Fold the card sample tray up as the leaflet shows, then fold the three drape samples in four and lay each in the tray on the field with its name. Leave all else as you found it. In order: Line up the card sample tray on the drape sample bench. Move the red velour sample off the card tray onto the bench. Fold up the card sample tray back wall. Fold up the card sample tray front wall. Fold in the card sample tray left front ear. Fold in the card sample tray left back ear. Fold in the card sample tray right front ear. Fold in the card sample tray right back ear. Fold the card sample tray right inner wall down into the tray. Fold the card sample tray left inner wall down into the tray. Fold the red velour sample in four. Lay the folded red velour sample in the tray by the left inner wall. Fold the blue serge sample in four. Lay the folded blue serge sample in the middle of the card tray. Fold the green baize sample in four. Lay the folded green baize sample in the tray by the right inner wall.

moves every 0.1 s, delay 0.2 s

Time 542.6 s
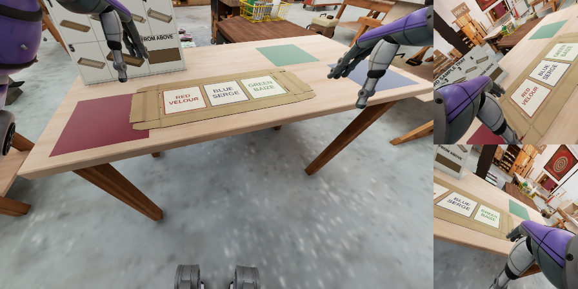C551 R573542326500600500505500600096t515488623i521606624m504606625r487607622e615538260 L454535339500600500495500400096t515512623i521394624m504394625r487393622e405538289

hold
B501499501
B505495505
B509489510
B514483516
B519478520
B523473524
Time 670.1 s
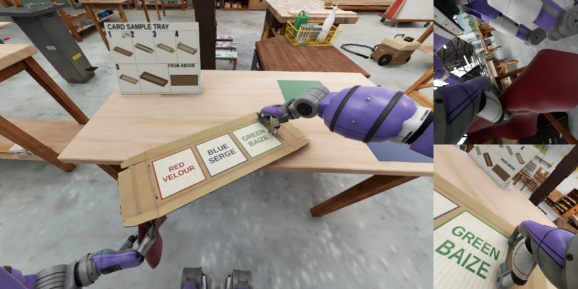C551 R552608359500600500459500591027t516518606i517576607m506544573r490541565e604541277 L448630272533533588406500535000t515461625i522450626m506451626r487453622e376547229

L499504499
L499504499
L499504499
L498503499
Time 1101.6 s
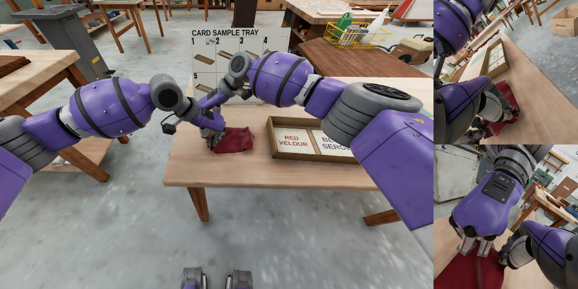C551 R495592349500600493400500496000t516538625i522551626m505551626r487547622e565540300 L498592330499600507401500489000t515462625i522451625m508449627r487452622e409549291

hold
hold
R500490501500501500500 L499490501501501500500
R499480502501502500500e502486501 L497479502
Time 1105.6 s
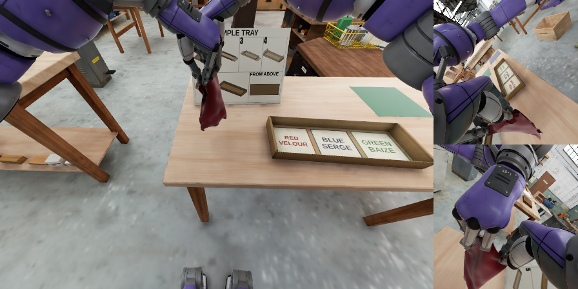C551 R496540355501600506401499517000t516538625i522552626m505551626r487547622e568511298 L493541335502598520401500510000t515462625i522451625m508449627r487451622e412525297

R506508500 L506507500
R512516501499500500500 L512515500499500500500
R515521501498500500500 L515520500498500501500
R515520501497500500500 L514520501497499501500
R514520500497500500500e510509498 L514520500497500500500
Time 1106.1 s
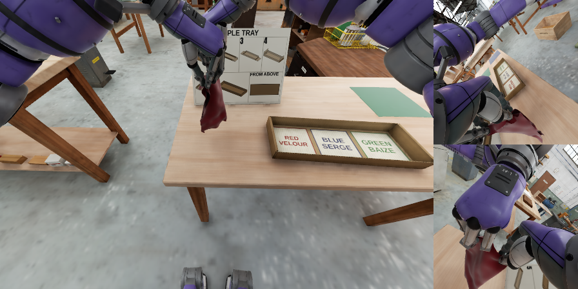C551 R498544355501600506401500517000t516538625i522551626m505551626r487547622e570513298 L496544335502598520401500510000t515462625i522451625m508449627r487451622e414527298

R515519500497500500500e512508496 L515519500498500500500
R518518500498500501500 L518518500498500500500
R520517499498500501500 L520516500498500500500
R522514499498500500500 L521513500498500500500
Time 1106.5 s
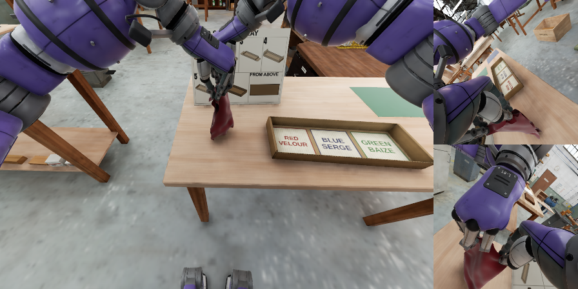C551 R505553355500600502401500517000t516538625i522551626m505551626r487547622e576519297 L503553334501599516401499510000t515462625i522451625m508449627r487451622e419531301

R522515498497500500500 L522514499497499500500e515503506
R522515499497500500500 L522514500e516502506
R521515500498500500500 L521514500498500500500
R514509500499500500500 L513510500
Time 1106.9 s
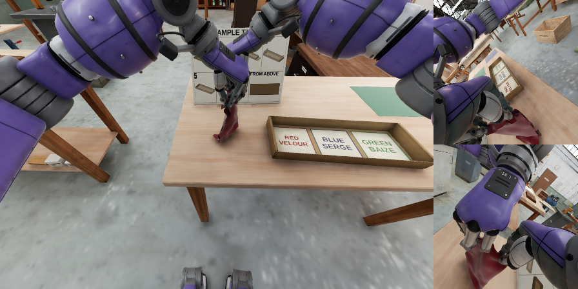C551 R514559354499600498401500517000t516538625i522551626m505551626r487547622e582523295 L512559334500599512400499510000t515462625i522451625m508449627r487452622e426533303

R505504500499500500500
hold
hold
hold
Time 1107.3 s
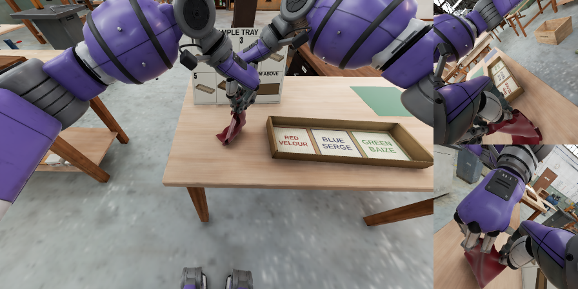C551 R519562354499600497401500517000t516538625i522551626m505551626r487547622e584524294 L516562334500599510401499510000t515462625i522451625m508449627r487452622e429534304

hold
R507504500499500500500 L506505500499500500500
R513509500498500501500 L512511500498500500500
R517514500498500501500 L516515500497500500500
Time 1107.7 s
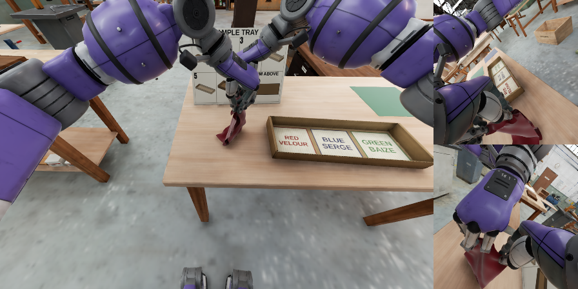C551 R519562354499600496401500517000t516538625i522551626m505551626r487547622e584524294 L516562334500599511401499510000t515462625i522451625m508449627r487452622e429534304

R515514501498500500500 L515513500
R509508501 L508509500
R503503500499500500500 L503503500500500500500
hold
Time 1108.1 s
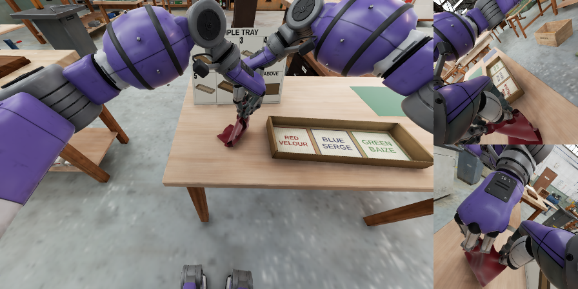C551 R524567354499600494401500517000t516538625i522551626m505551626r487547622e586527293 L522567334500600507401500510000t515462625i522451625m508449627r487452622e433536305

R500500500
hold
B500497500
B500493500
